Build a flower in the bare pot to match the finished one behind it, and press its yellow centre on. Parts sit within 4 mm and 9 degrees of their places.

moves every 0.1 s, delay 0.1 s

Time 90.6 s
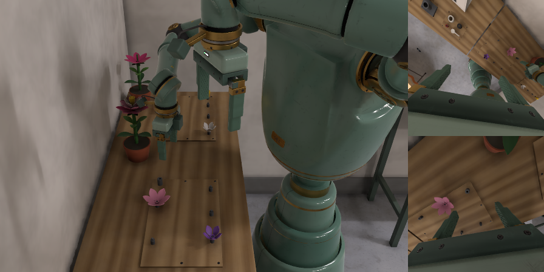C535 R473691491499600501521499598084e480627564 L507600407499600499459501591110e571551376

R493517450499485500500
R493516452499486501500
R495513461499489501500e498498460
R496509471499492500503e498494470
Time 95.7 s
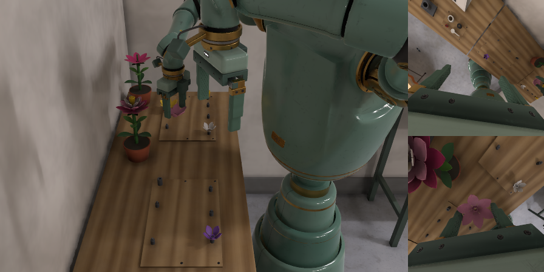C535 R478673535500600503562498579065e501602606 L507600407499600499459500591110e571551376

R490485549501516499500
R482488547501516500500
R476490545501516500500
R472490544501516500500
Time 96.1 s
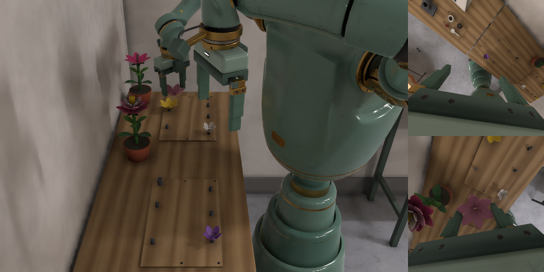C535 R472667557501600504579497561065e513591614 L507600407499600499459500591110e571551376

R469491544501515500500
R468493543501514500500
R468494542502515500500
R468493541502515501500
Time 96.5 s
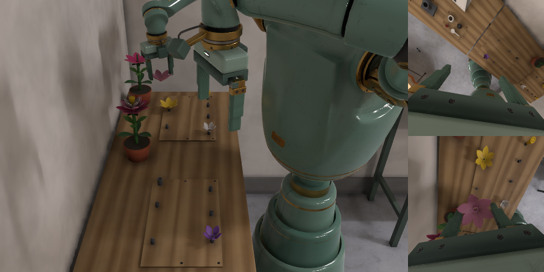C535 R459664577503600504591495541065e516589615 L507600407499600499459500591110e571551376

R467492541502515501500
R466491543501515500500
R466493544501515500500
R470496542502516501500
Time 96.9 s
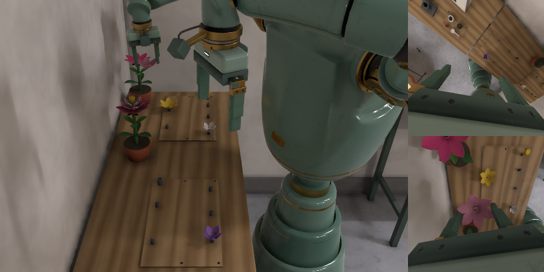C535 R445660596505600504598495519065e511592613 L507600407499600499459500591110e571551376

R475499537502515501500
R481500530502509501500
R486500524501504500500
R490501521501501500500
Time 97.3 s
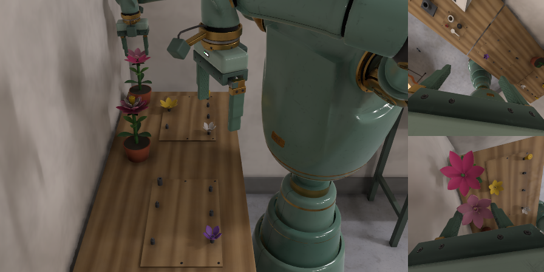C535 R435660612505600504600495501065e505597609 L507600407499600499459500591110e571551376

R493503518
R497502510
hold
R501500500
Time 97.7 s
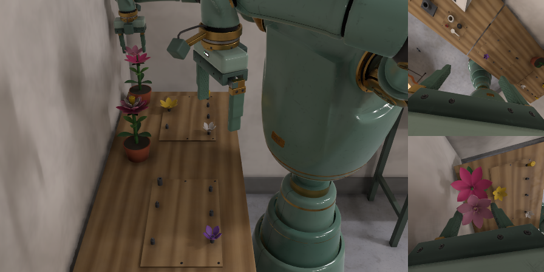C535 R433660618505600505600495501065e503598608 L507600407499600499459501591110e571551376

hold
R500500501
R500501507
R501502513
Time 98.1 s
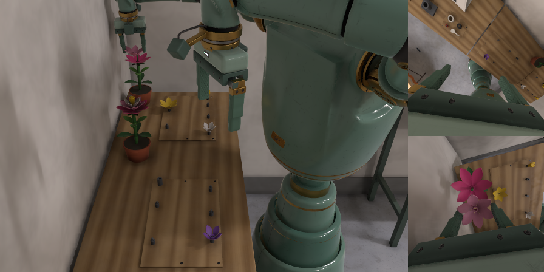C535 R433661619505600505600495501065e503598608 L507600407499600499459501591110e571551376

R501502516
R501502517
R501503516
R502503515
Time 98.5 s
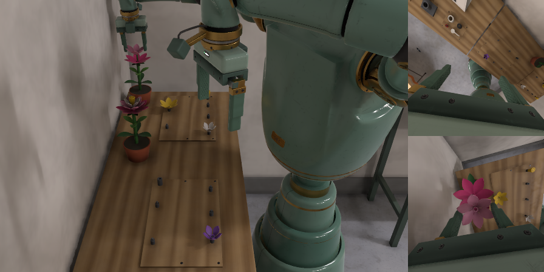C535 R433662625505600505600495501065e502599607 L507600407499600499459500591110e571551376

R502504509
R501506503
R500507501
R500507501
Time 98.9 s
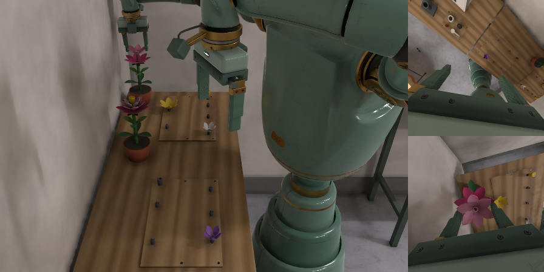C535 R434664629505600505600495501065e501600606 L507600407499600499459500591110e571551376

R500504500
hold
hold
R501504500
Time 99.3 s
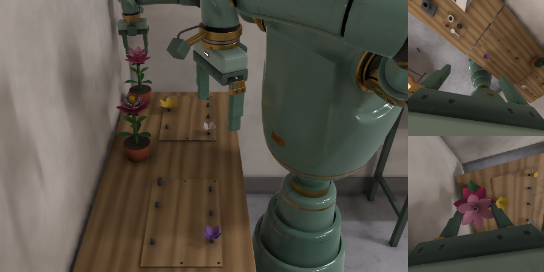C535 R434666629505600505600495501065e501601606 L507600407499600499459501591110e571551376

R501509500
R500511500
R500509500500500500514
R501505500500500500510
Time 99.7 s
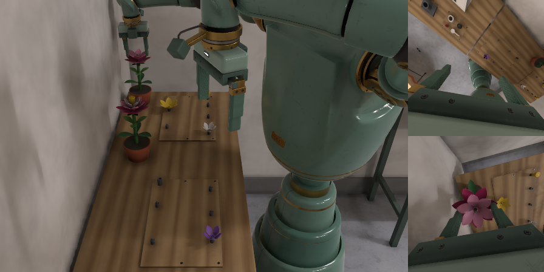C535 R434670629505600505600495501066e500602606 L507600407499600499459501591110e571551376

hold
hold
hold
hold
